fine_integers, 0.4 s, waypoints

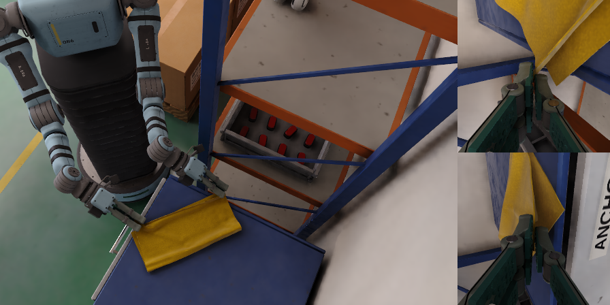R 674 11 1137, 66 64 -40, -29 -27 -92, 2. L 652 280 1136, 58 64 -51, -34 -38 -86, 1. Camera 1025 68 2367, -36 21 -91, 33 94 8
67440,1090,113708,-18522,7913,-5116,184,65218,27978,113649,-19936,7677,-4416,70

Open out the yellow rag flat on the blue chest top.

68480,260,113606,-18404,7895,-5256,0,64763,27359,113161,-20037,7612,-4270,0
